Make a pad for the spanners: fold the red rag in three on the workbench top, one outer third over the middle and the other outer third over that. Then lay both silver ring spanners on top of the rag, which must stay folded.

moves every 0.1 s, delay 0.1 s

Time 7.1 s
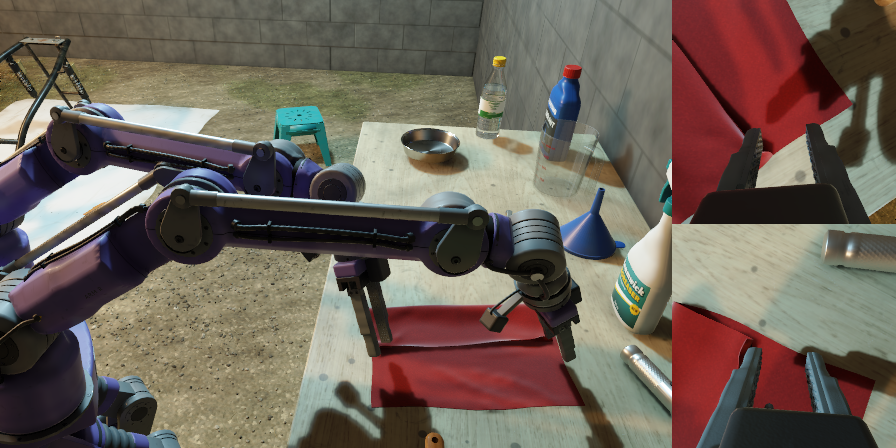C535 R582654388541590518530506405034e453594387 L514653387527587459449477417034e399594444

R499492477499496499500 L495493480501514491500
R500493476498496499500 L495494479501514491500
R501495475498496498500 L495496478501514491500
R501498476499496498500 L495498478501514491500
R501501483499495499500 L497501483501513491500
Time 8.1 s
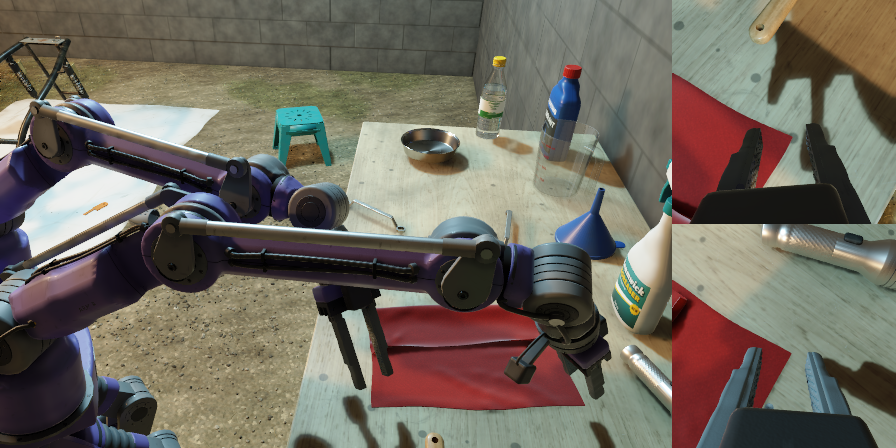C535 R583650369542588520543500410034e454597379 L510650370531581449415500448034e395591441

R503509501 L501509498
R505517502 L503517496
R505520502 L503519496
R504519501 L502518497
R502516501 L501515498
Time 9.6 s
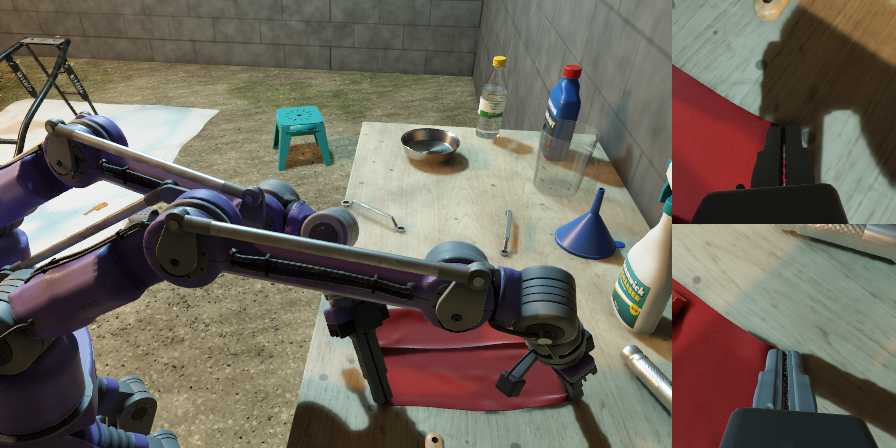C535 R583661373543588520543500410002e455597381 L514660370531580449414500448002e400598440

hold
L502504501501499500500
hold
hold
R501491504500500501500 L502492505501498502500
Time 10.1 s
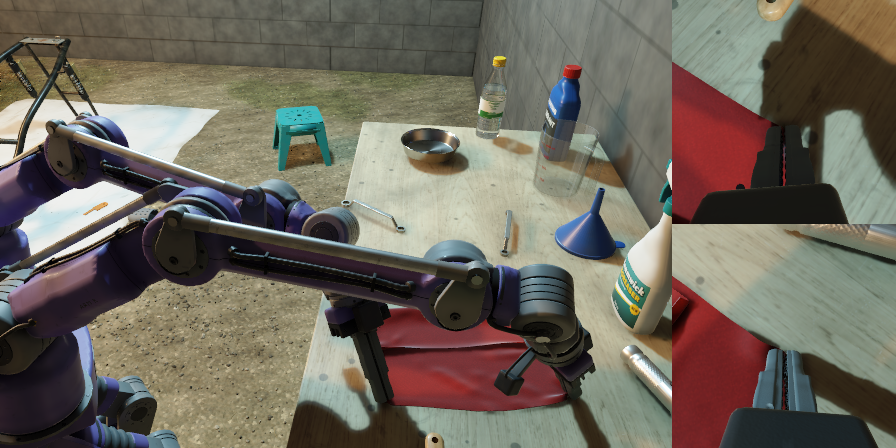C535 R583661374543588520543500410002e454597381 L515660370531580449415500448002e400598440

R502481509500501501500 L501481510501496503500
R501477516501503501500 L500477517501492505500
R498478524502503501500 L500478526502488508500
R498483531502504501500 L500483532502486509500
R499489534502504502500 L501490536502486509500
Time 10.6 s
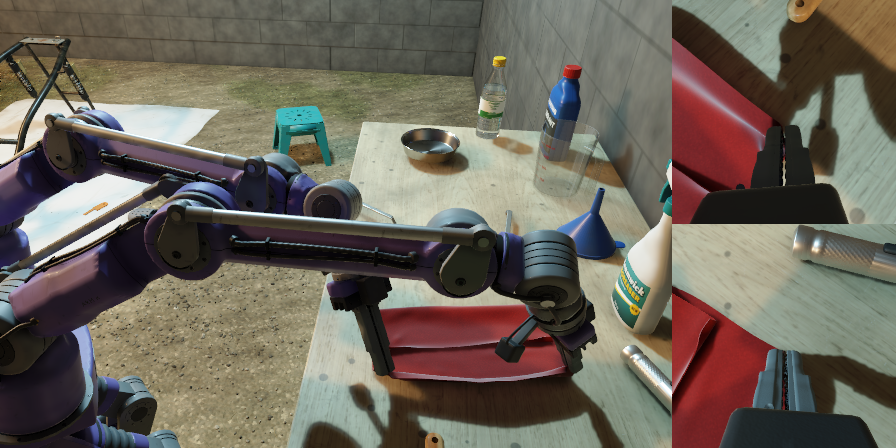C535 R583652381542589520540502408002e454595384 L515652378530584455422495438002e399596441

R499497537502504502500 L501498539502486509500
R499503537502504501500 L500504539501486508500
R499510536502504501500 L500510538502486508500
R498514535502503502500 L500514536502486509500
R499515532502503502500 L501516533502486509500
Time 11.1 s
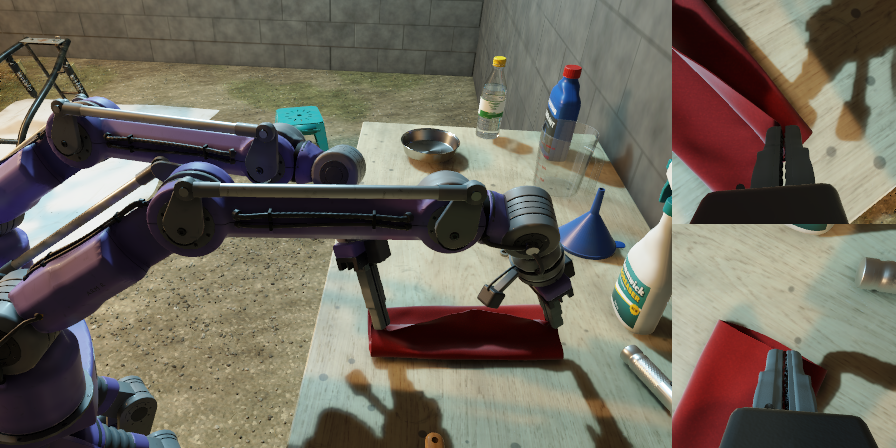C535 R582651400541589520533506406002e453593392 L515651398527590465443486419002e398593447

R499513528501504502500 L501514530502486509500
R499509523501504502500 L500509525502486509500
R499504518502503502500 L499505519502487508500
R500502509502502501500 L500503510502492505500
R500501503 L500501503
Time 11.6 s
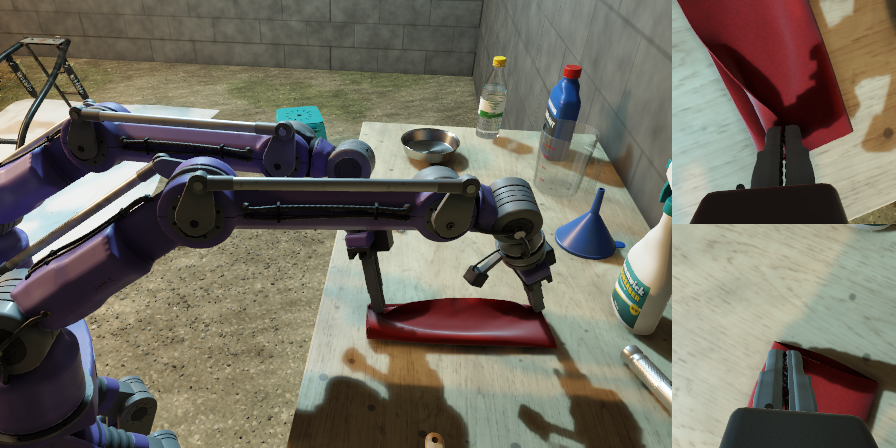C535 R582657415539590520526510404002e453595397 L515657414519595474469481407002e402597451

hold
hold
R500500500499500500522 L500500500499500500522
R500500501 L500499500
R500500506 L500499506
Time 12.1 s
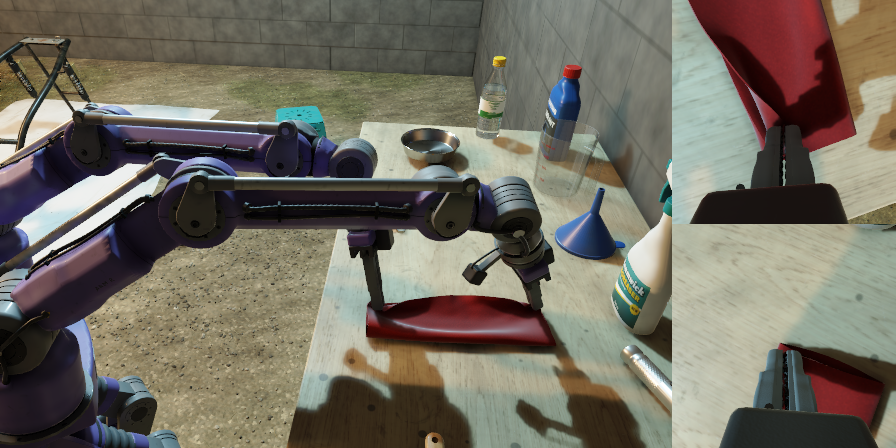C535 R582657416539590520526510404002e453595398 L515657414518595475471481406008e402598451

R500499511 L500499511
R499498516 L500499516
R499497519500499500503 L498497519
R500493517499494497500 L492490521
R500489514498489493500 L484484522
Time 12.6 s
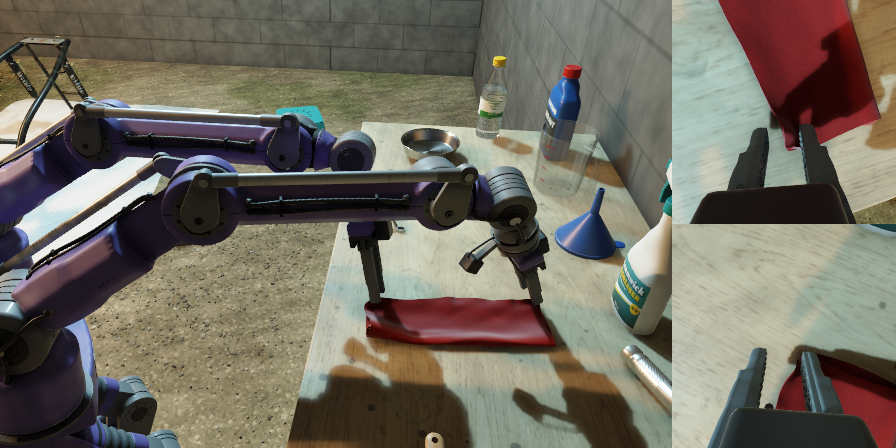C535 R581657422539590520526510404027e454596400 L515656421518595475471481406024e401596454

R499487516498486492500 L474484524
R498488519498485492500 L466486527501500500540
R498490522498485492500 L462488528500500500540
R498491523497486493500 L461490528500500501540
R498492523497486493500 L461492527500500501540
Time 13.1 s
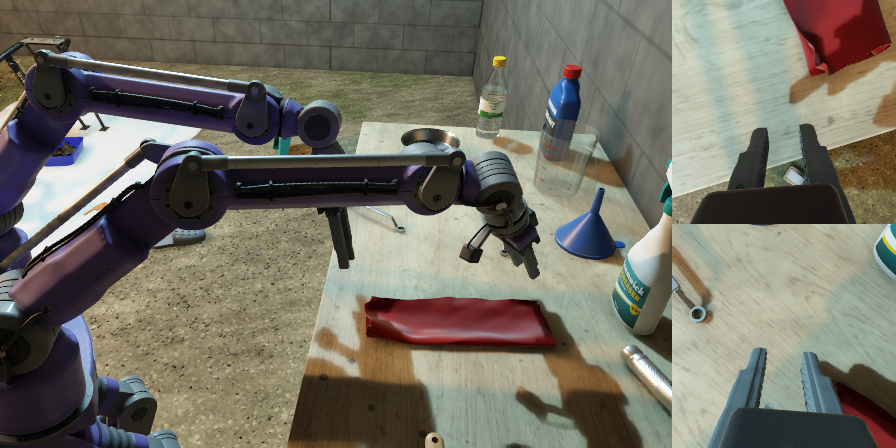C535 R581651432545585527550501414027e450590402 L500649435519595475471481406028e386577462

R498495523498486492500 L460493527500500500538
R498496524498486492500 L460493526
R498496524498485492500 L460494526
R498497524498485492500 L459495526
R498499524497486492500 L459495526
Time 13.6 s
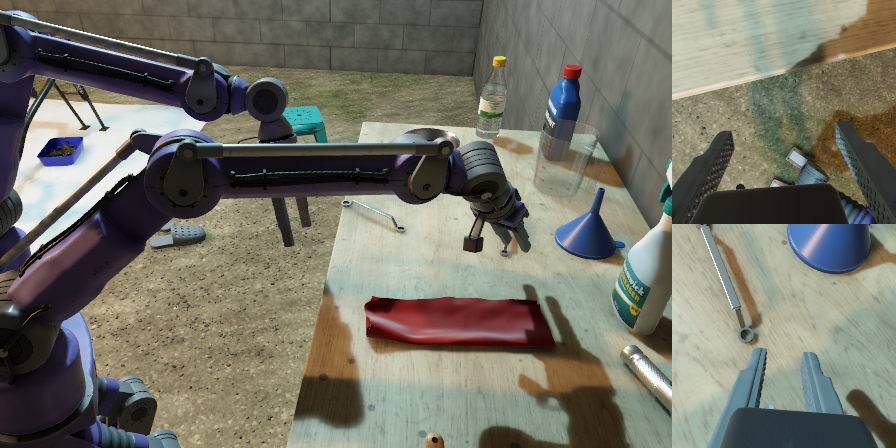C535 R580647445548580536571488431027e447588405 L478645450519595475471481406080e365563467

R498500524497486493500 L459495526
R499500524498486493500 L459496526
R499502524498485492500 L459497525
R500504523498485492500 L460497524
R501505518498486492500 L467497520
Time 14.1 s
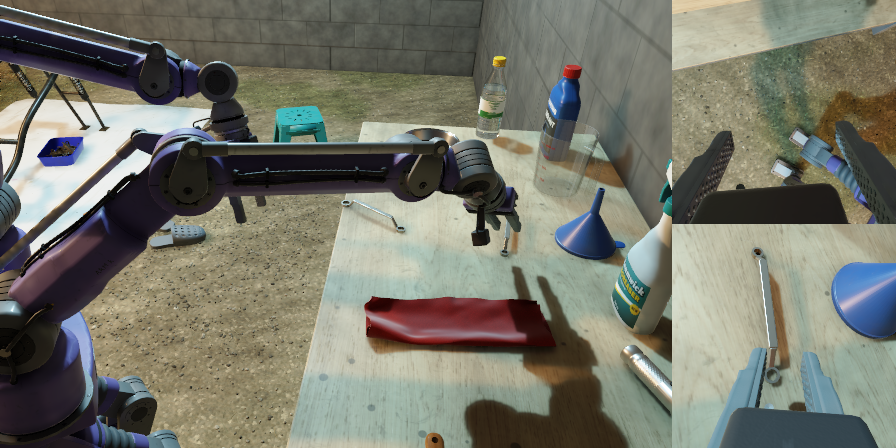C535 R579648459548575546585474454027e448589408 L455643464519595475471481406080e344557469

R502505512498487493500 L477498514
R502503506499492496500 L489499507
L497500502
hold
R500500500500500500500
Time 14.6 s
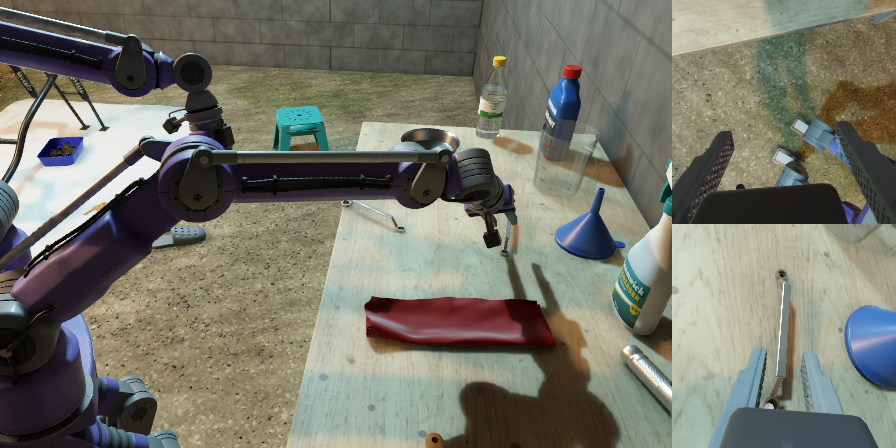C535 R580649464547571553588464470027e450592409 L444642470519595475471481406080e334555467

R501502501
R506510507
R512518513
R513518514
R510514511
R506509506
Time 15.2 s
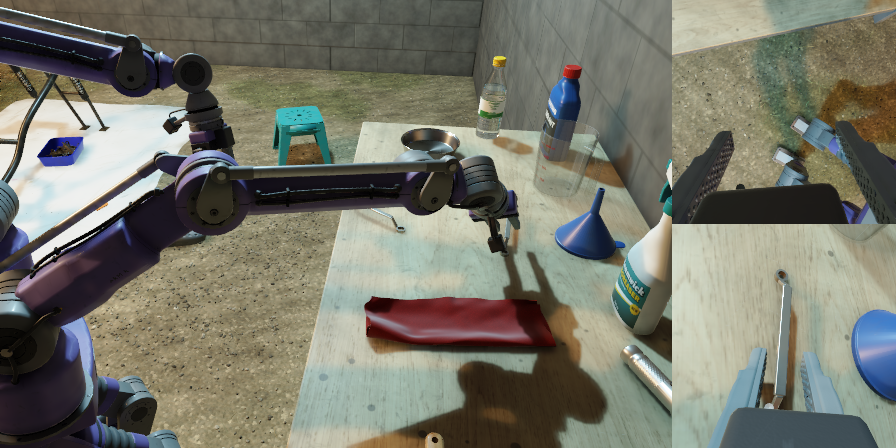C535 R584655469546571553589464470027e454600411 L444642470518595475471481406080e334556467

R503505503500500500473
R501502502
R500501501
hold
hold
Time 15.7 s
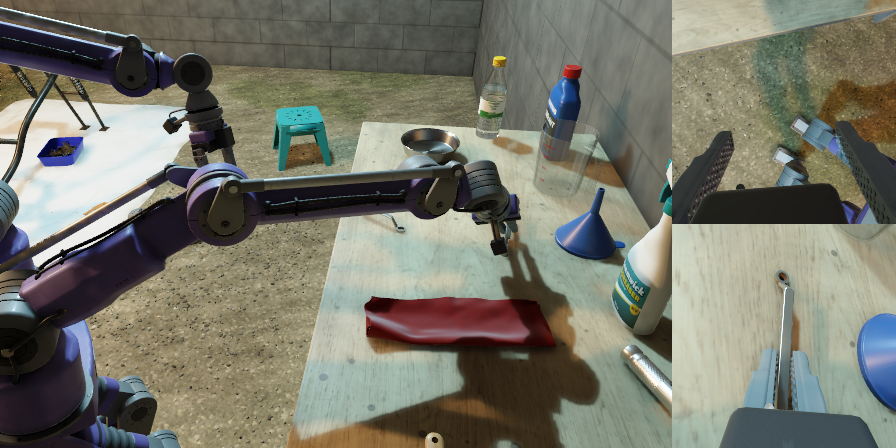C535 R585658471546571553589464470010e456605412 L444642470519595475471481406080e334555467

hold
hold
R499495499
R498488499
R498478498
R497472495500502500500
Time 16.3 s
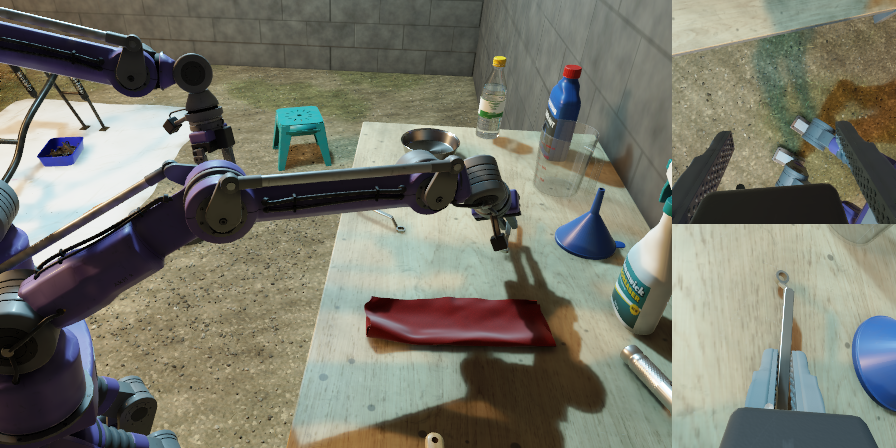C535 R585654471546571552589464470009e455603412 L444642470518595475471481406080e334555467

R492476487500508500500
R487483479500515500500
R480489472500518500500
R476493467500518500500
R475496464500518500500
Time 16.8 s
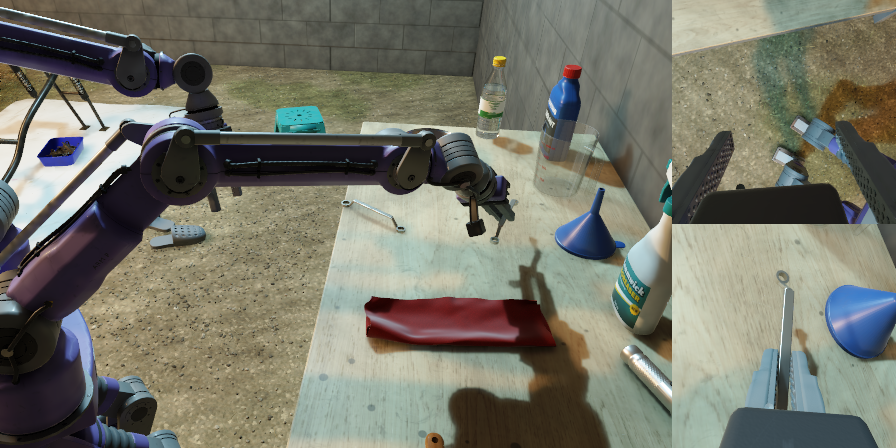C535 R578644460557571541580464451009e444586410 L444642470518595475471481406080e335555467

R475498463499518500500
R475499463499519501500
R474499464500519501500
R474500464500518500500
R474501463499518500500
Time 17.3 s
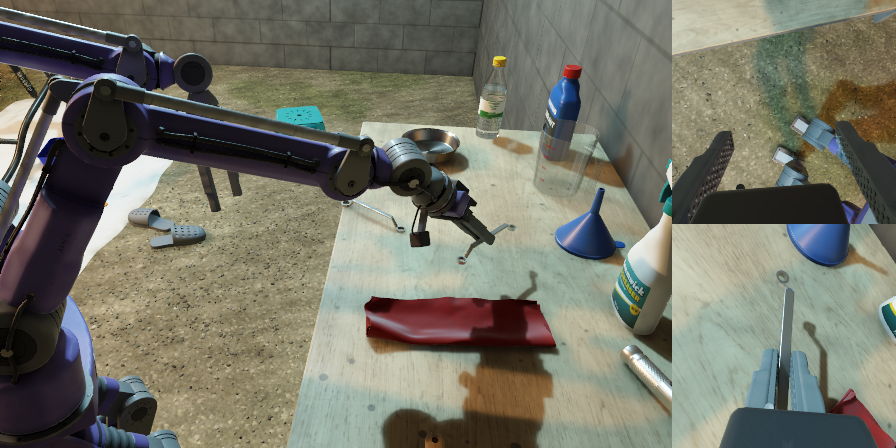C535 R563643440568571519558465427009e426569406 L444642470518595475471481406080e335555467

R474502463500519501500
R474502464500519501500
R474503464499519500500
R474504463499519500500
R474505463500518501500
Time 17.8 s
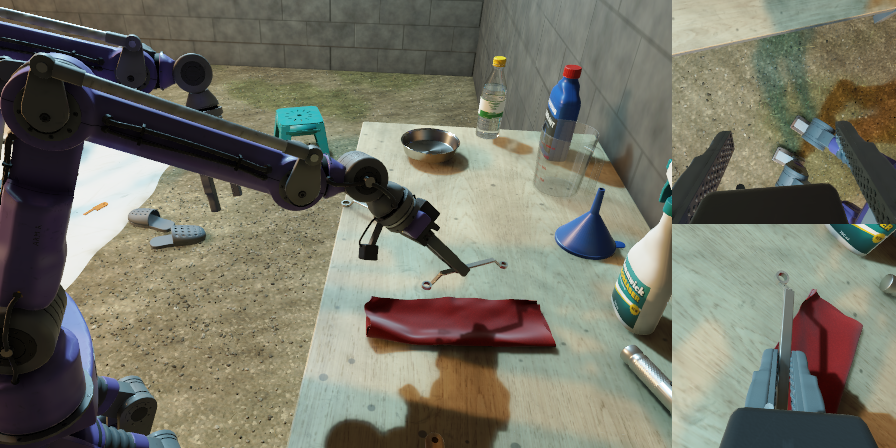C535 R549645419570571494529464411009e413562402 L444642470518595475471481406080e335555467

R474507465500518501500
R478510471500519500500
R483512478500518500500
R491516488500511501500
R497519496
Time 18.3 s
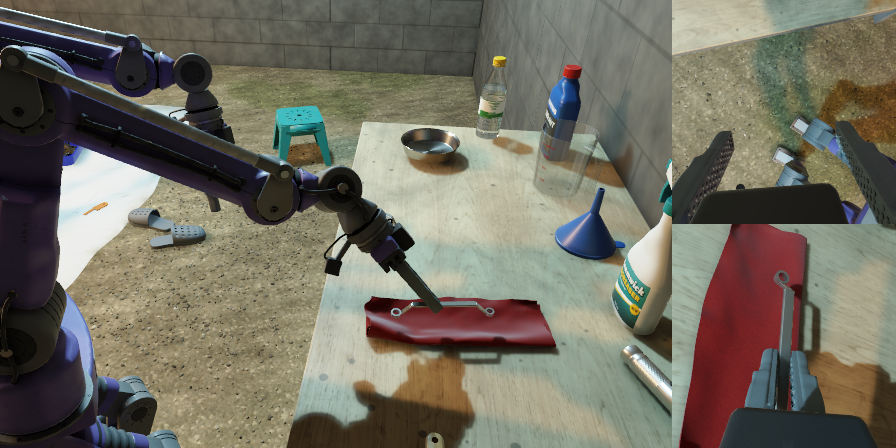C535 R537650404564571472499465406009e407560401 L444642470519595475471481406080e334555467

R500517500
R500513501
R500508500
R500504500500500500513
R500502500
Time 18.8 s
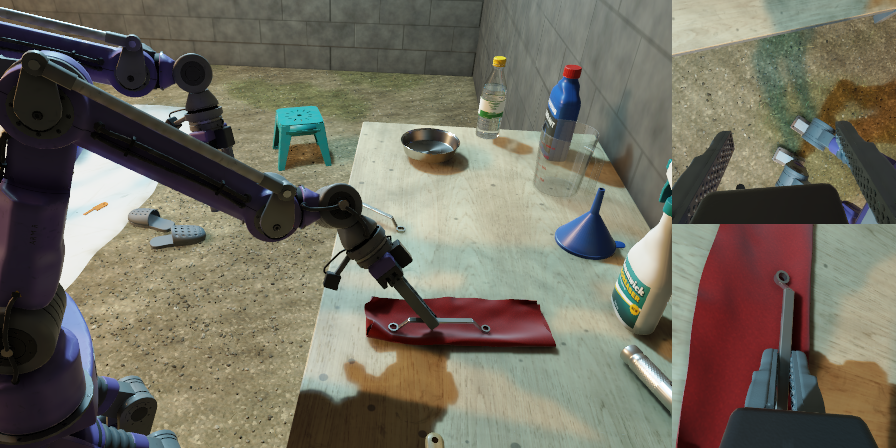C535 R537657403564572471498465406009e411561402 L444642470519595475471481406080e334555467

hold
hold
hold
hold
R497496501
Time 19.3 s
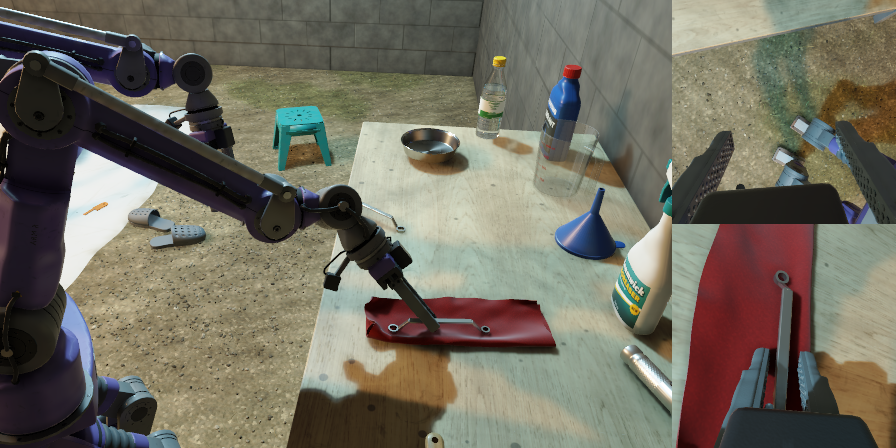C535 R537657403564572471498465406022e411561402 L444642470519595475471481406080e334555467

R494490503
R490484505
R487479507500501500508
R489476512503505502500
R493476518506509505500
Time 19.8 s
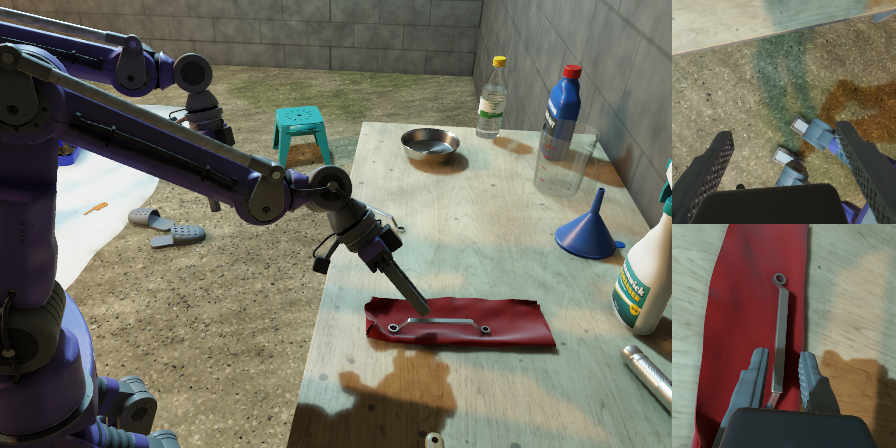C535 R532649406563572471496465406030e405559401 L444642470519595475471481406080e335555467

R494480529508511506500
R493485541508511506500
R492489547508511505500
R491493548508511505500
R491496548508511506500
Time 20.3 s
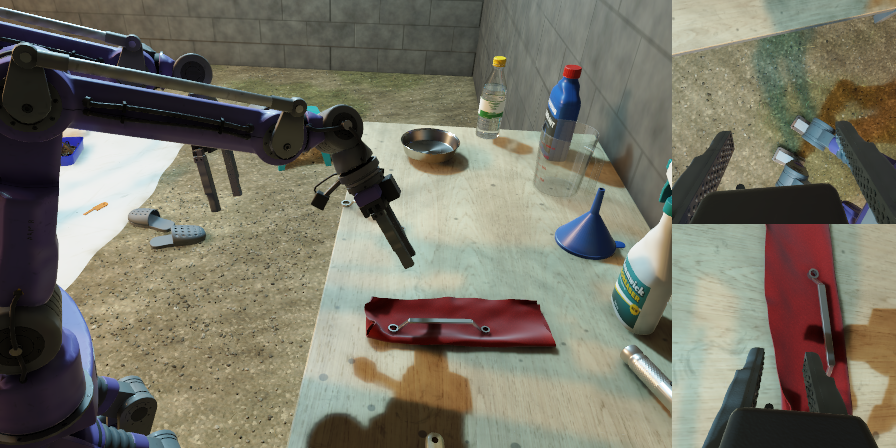C535 R528640426548582471479478405030e405560403 L444642470518595475471481406080e334555467

R491498548508512506500
R491500549508512506500
R491501549508511506500
R491502549508511506500
R491503549509511505500
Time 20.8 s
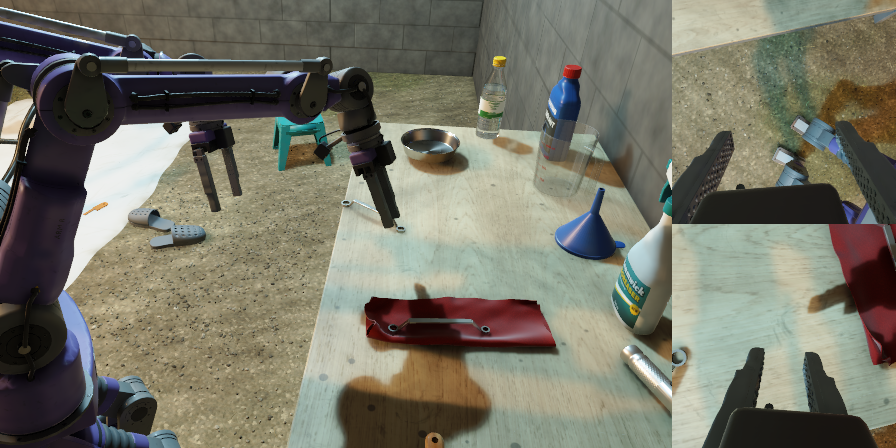C535 R523639453532591474460489409030e415565412 L444642470519595475471481406080e334555467

R491505549509511505500
R491506549508511506500
R492508549508511506500
R492510547509511506500
R494512536509511506500
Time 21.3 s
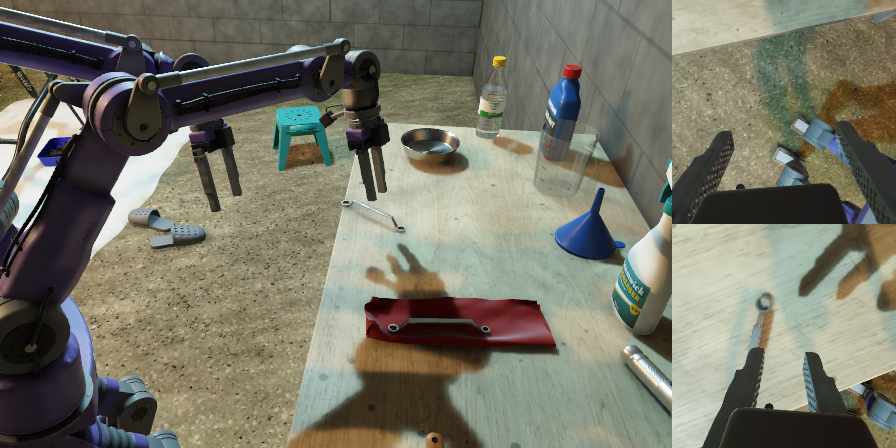C535 R518643480518597484442497419030e425575424 L444642470519595475471481406080e334555467

R496512524508510505500
R498507512505506503500
hold
hold
R500500499500500500500
R501503499
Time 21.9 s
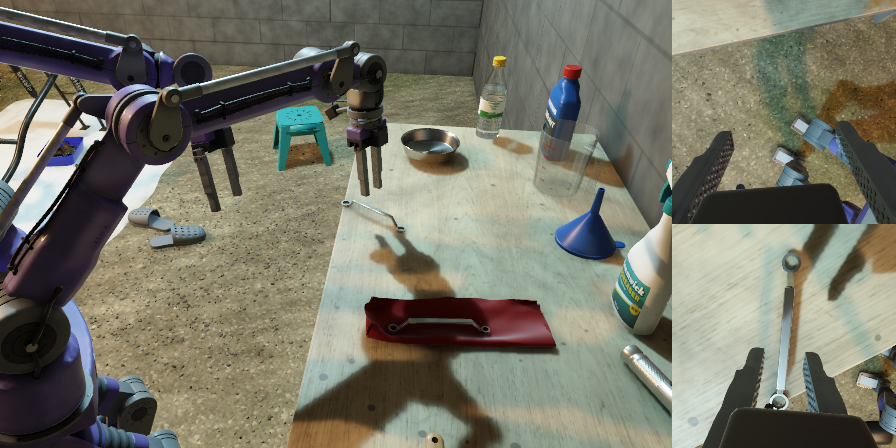C535 R516647489510599491433500426030e430581429 L444642470519595475471481406080e334555467

R502514498
R503525497500499500500
R503525497
R503520498
R502513499
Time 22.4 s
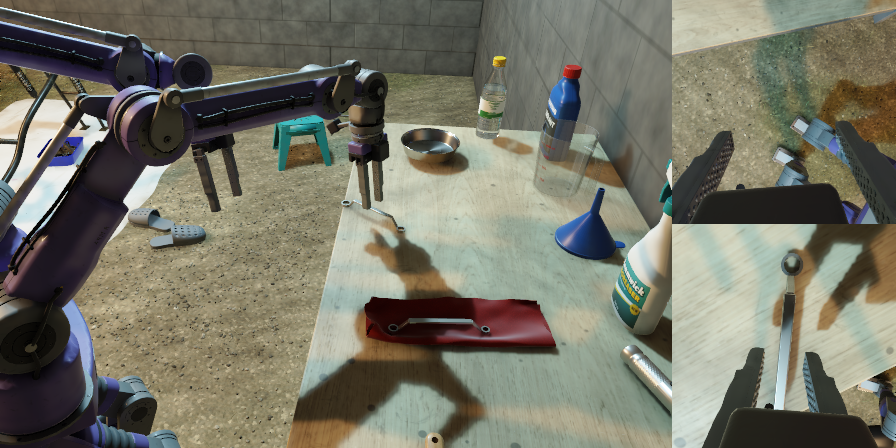C535 R517655488510599491433500425030e430582429 L444642470519595475471481406080e334556467

R501507499
R500503500
hold
R500500500500499500470
R500500500
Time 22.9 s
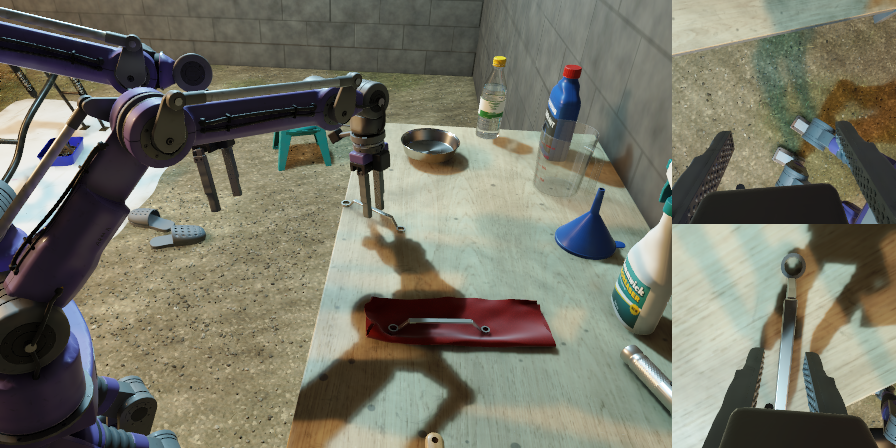C535 R518659488510599491433500425030e431583429 L444642470519595475471481406080e334555467

R500500500500500500500
hold
hold
hold
R500494500
R500487500
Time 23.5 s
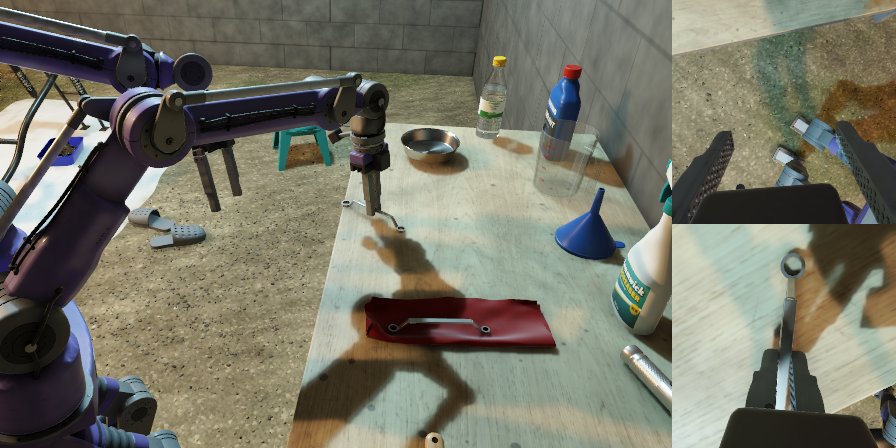C535 R518659488510599491434500425009e431582429 L444642470519595475471481406080e334555467

R499478500
R500471498
R503475488500495500500
R508483474500490500500
R512489462500489500500
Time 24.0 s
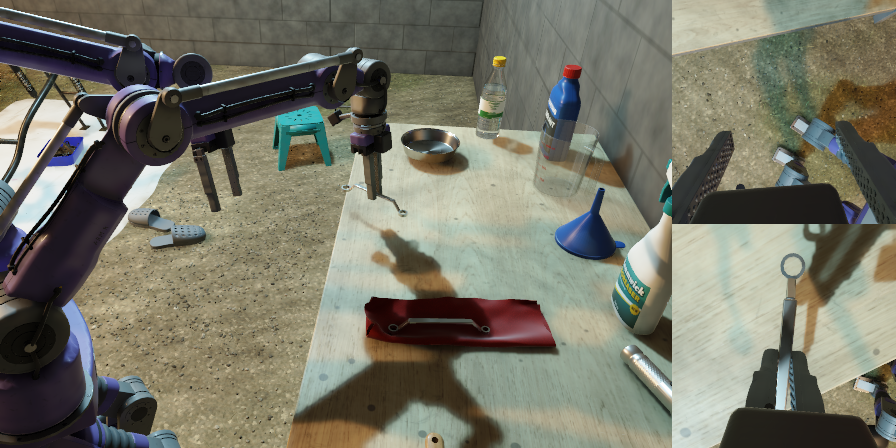C535 R518648486510599491436500423009e430581427 L444642470519595475471481406080e334555467

R513493456500489500500
R514496453500489500500
R514498453500489500500
R514500453499489500500
R514500453499489499500
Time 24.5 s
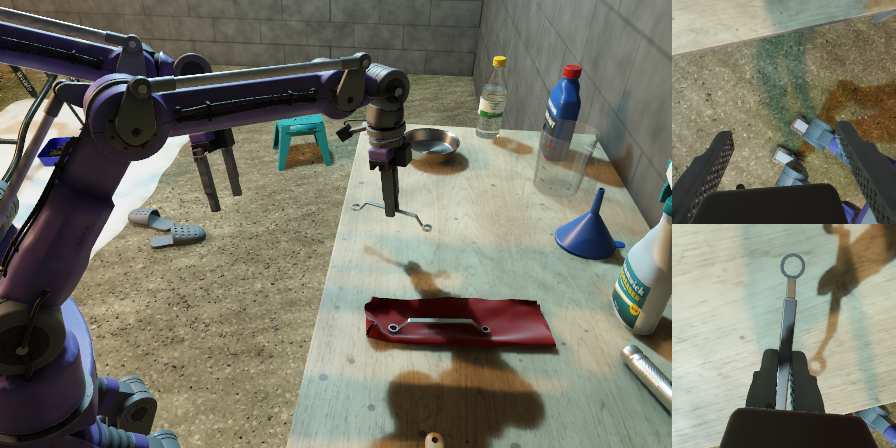C535 R525644462512599494454500411009e427573416 L444642470519595475471481406080e334555467

R515501453500489499500
R514502453500489500500
R514503453499489500500
R514504454499489500500
R514505454500489500500
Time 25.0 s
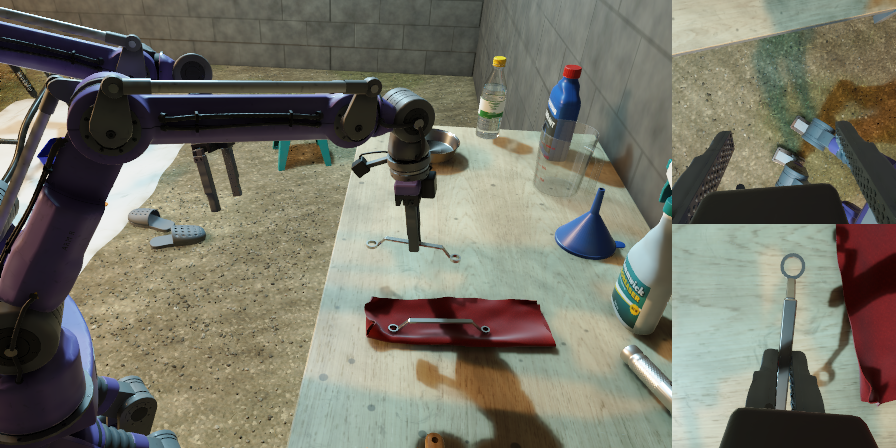C535 R533645436514599496474500403009e426570408 L444642470519595475471481406080e334555467

R514507455500488500500
R512510462500488500500
R509512472500490500500
R504516485499494500500
R501519496
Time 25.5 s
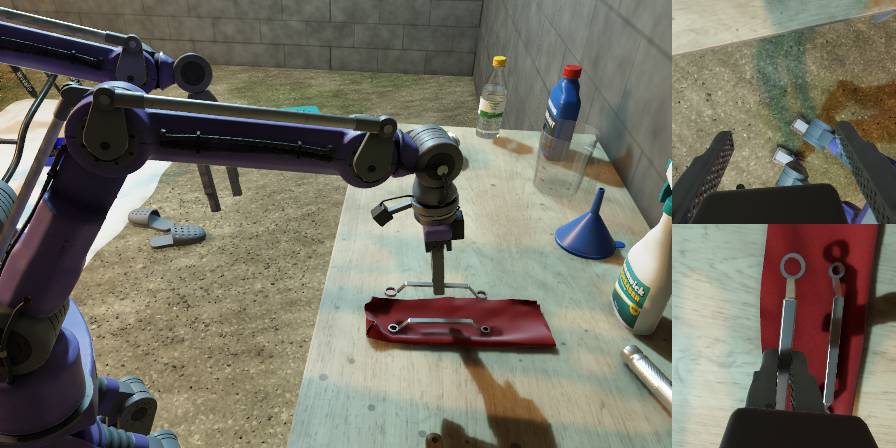C535 R540650414514599500495501400009e429571402 L444642470519595475471481406080e334555467

R500517500
R500512501
R500507500
R500504500501500500513
R500502500
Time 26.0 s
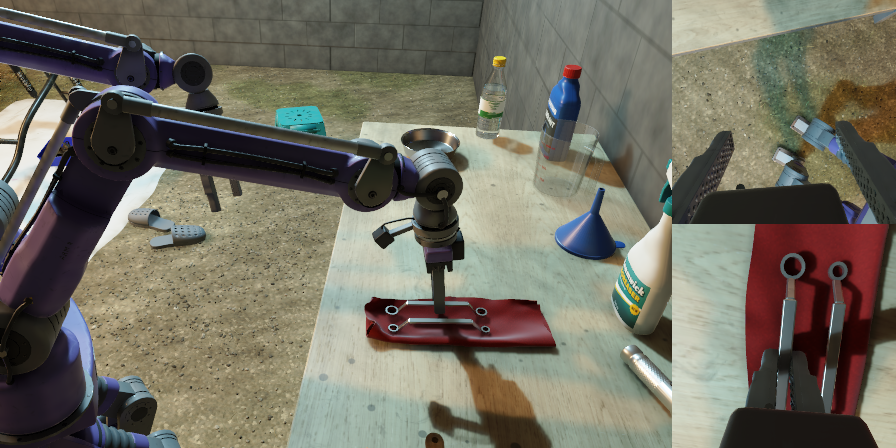C535 R540658413514599499497500400009e431572402 L444642470519595475471481406080e334555467

R500501500500500500500
hold
hold
hold
R499494500
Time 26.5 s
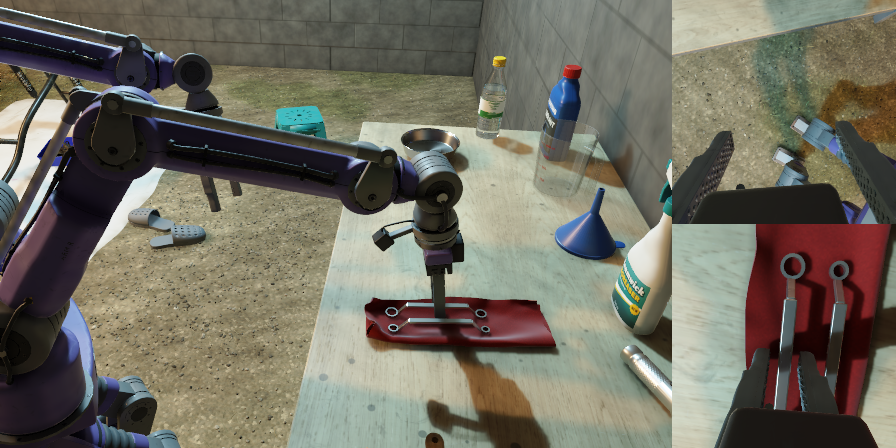C535 R540658413514599500497500400022e431572402 L444642470519595475471481406080e334555467

R498487500
R497480500
R496474500500500500540
R493471499500500500540
R487471498500500500540
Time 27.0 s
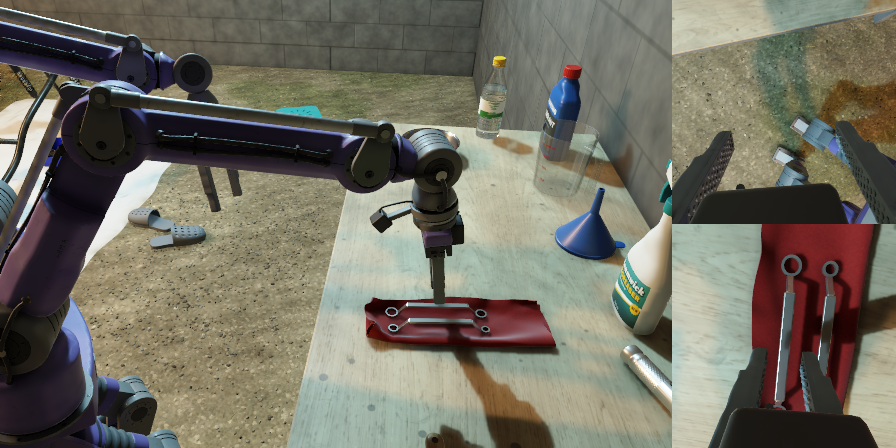C535 R539648413514599500497500400033e429570401 L444642470518595475471481406080e334555467

R478472497500500500539
R469473495
R464476494
R463480495
R470485496
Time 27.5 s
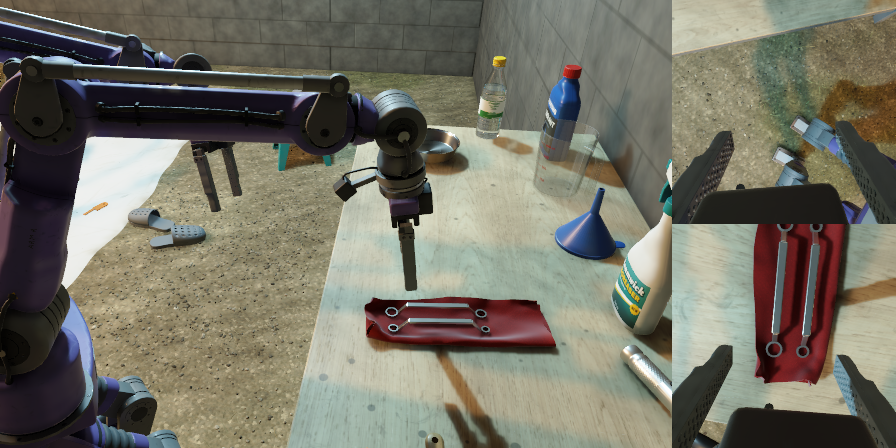C535 R523634411514599500497500400080e414562400 L444642470518595475471481406080e335555467

R479490497
R489496498
hold
R500500500
hold
